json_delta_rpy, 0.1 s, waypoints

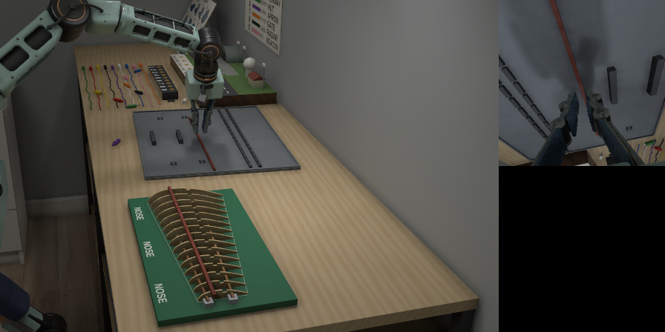R 609 365 905, 1 38 -92, -100 3 0, 14. Base. Camera 253 -1248 1537, 27 87 -42, 96 -29 3

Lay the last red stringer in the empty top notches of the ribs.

{"arm": {"position": {"x": -1.3, "y": -0.1, "z": -18.6}, "rotation": {"roll": 0.1, "pitch": -0.1, "yaw": 0.0}}, "base": {"forward": 0.1, "left": 0.4, "turn_left": 0.0}}
